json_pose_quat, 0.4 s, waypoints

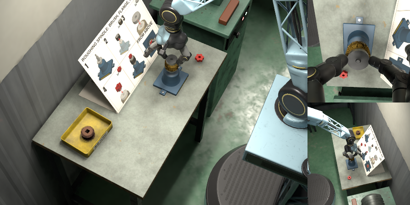R 574 -52 159, 0 0 -100, 100 -5 0, 40, tips 0 -34 175, 30 97 176, 0 30 177, -30 95 176. Camera 135 1018 1656, 23 -48 -85, -90 -43 0
{"arm": {"position": [0.574, -0.052, 0.159], "rotation": [0.000, -0.725, -0.689, 0.000], "gripper": 0.040, "thumb": [0.000, -0.034, 0.175], "index": [0.030, 0.097, 0.176], "middle": [0.000, 0.030, 0.177], "ring": [-0.030, 0.095, 0.176]}}

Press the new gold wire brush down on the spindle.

{"arm": {"position": [0.574, -0.052, 0.155], "gripper": 0.025, "thumb": [0.000, -0.017, 0.171], "middle": [0.000, 0.004, 0.169]}}
